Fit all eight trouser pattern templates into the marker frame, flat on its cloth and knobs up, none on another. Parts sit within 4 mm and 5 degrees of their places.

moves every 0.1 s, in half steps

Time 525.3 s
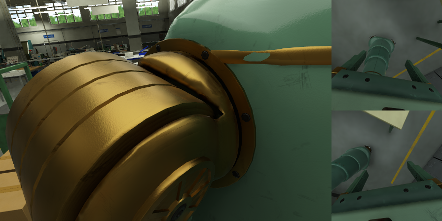C523 R626626437498600501574501567110e562578403 L500637374500600500574500567110e485590303

hold
Le488498502
Le471494507
Le463492509
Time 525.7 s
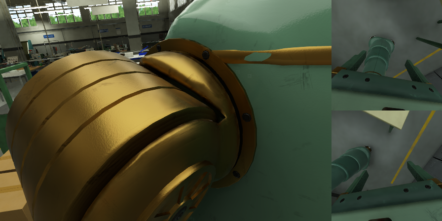C523 R626626437498600501574501567110e562578403 L500637374499600500574501567110e482590304

hold
R500498498
hold
hold
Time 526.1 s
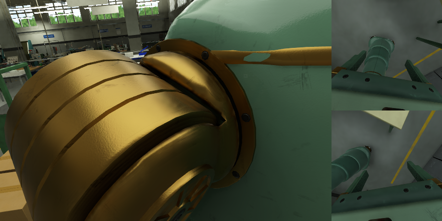C523 R626626437498600501574501567110e561578403 L500637374500600500574500567110e480589305

hold
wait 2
B499499501
B498497502
B496496503
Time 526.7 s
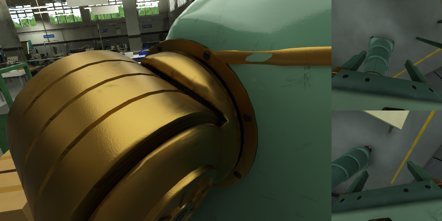C523 R626626438499600501574501568110e562578403 L501637374500600500574500568110e481589305

B495495504
B495494504
B494492505
B492491507
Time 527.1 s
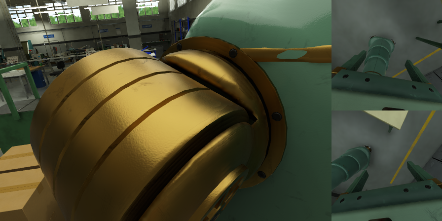C523 R628626439498600501573501569110e564578404 L504637373500600500573500569110e484589304

B491490507
L502498498 B491489508
B490488509
B488486510
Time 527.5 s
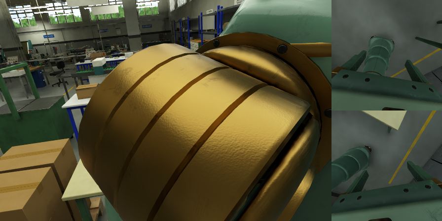C523 R631626441498600501571501570110e568578404 L509637372500600500571500570110e491589303

B487485511
B487484511
B486483512
B485482513
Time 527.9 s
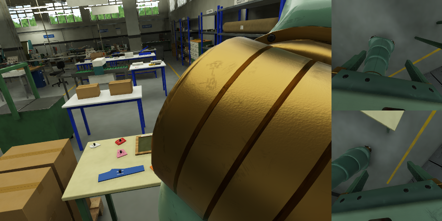C523 R636626445498600501569501573110e574578406 L516637372500600500569500573110e501589301

B484481513
B483480514
B482479515
B481479516
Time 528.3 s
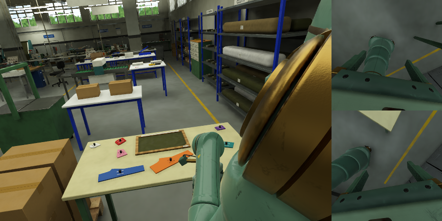C523 R642626449498600501565501576110e582578408 L525637371500600500565500576110e513589300

B481478516
B480476517
B479475518
B479475518
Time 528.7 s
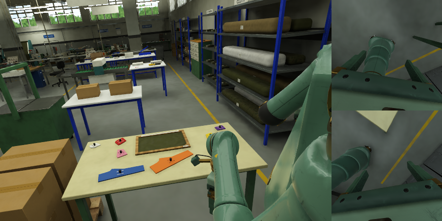C523 R648626455498600500561501579110e591578410 L535637371500600500561500579110e527589299

B478473519
B477472519
B477473519
B477472520
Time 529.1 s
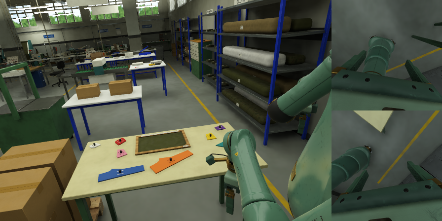C523 R655626462498600500557501582110e601578414 L548637371500600500556500583110e544589300

B476471521
B475470521
B475470522
B475470522
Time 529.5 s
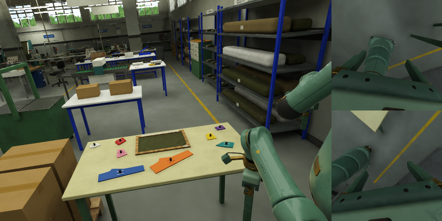C523 R662626470498600500551501586110e611578419 L561637373500600500551500586110e562589301

B474469522
B474468522
B473468523
B473468523
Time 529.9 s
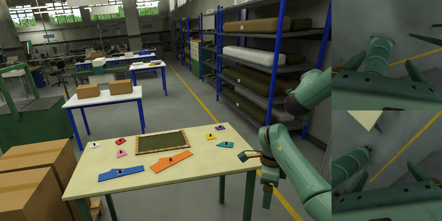C523 R669626479498600500545501589110e622578424 L575637375500600500545500589110e581589303

B473468523
B473467523
B473467523
B473467523
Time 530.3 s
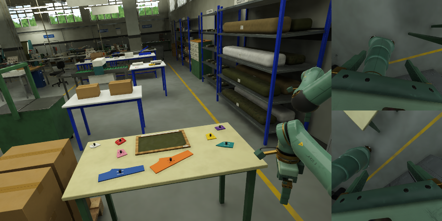C523 R676626489498600500538501592110e632578431 L589637378500600500538500592110e600589307

B472466524
B472467524
B473468523
B473467523
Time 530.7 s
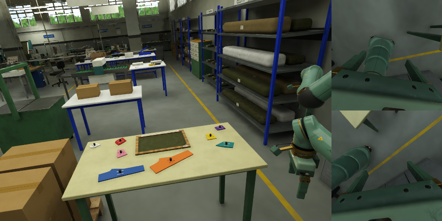C523 R682626500498600500532501595110e643578439 L604637383500600500532500595110e620589313

B473467523
B473467523
B473468523
B473468523
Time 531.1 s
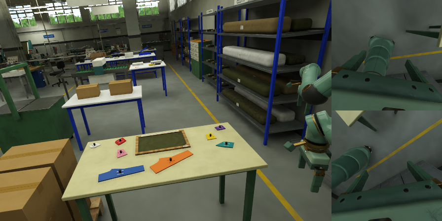C523 R687626511498600500525501597110e652578447 L618637389500600500525500597110e638589320

B474468523
B474469522
B474469522
B475470522
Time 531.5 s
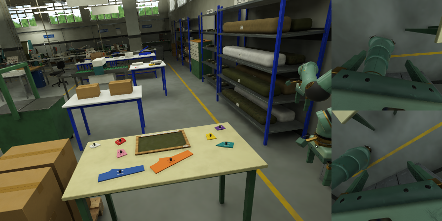C523 R691626521498600500518501598110e661578455 L630637395500600500518500598110e656589328

B475470521
B475471521
B475471521
B477472520
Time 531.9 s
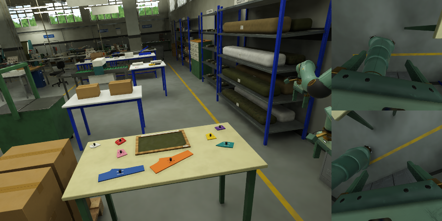C523 R695626531498600500511501599110e669578464 L642637401500600500511500599110e672589336

B477472519
B478473519
B478474519
B479475518
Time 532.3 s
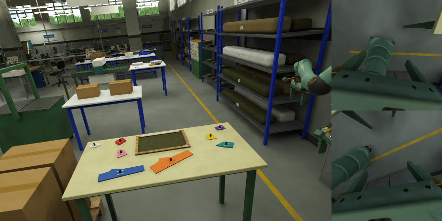C523 R697626541498600499506501600110e675578472 L652637408500600500506500600110e686589344

B479475517
B480476517
B481477516
B482479515
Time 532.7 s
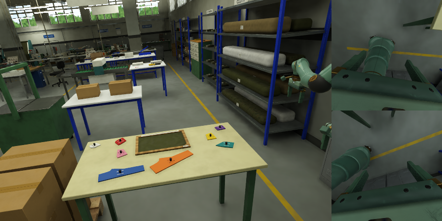C523 R699626550498600499500501600110e680578479 L661637415500600500500500600110e698589353

B483480515
B483480515
B484481513
B485482512
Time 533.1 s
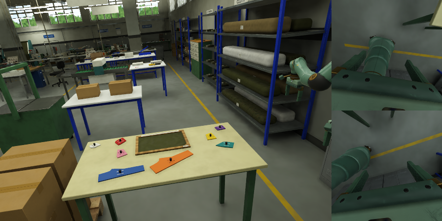C523 R700626557498600499496501600110e685578486 L668637420500600500496500600110e707589360

B486484512
B487485511
B488486510
B489487510
